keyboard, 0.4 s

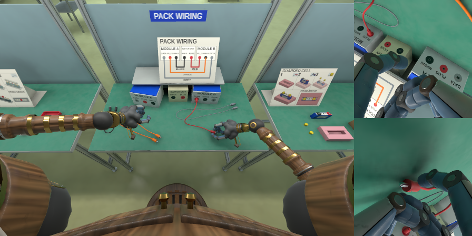R 272 855 454, -62 74 27, -68 -67 29, 0, tips 0 35 115, 25 0 179, 0 -8 139, -25 0 178. L -201 674 473, 42 69 59, -40 72 -57, 0, tips 0 -35 115, 25 0 179, 0 8 140, -25 0 179. Base. Head 0 56. Camera 879, 0 83 56, 100 0 0

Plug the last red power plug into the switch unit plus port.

R> a1 f7 ring 0 1 1
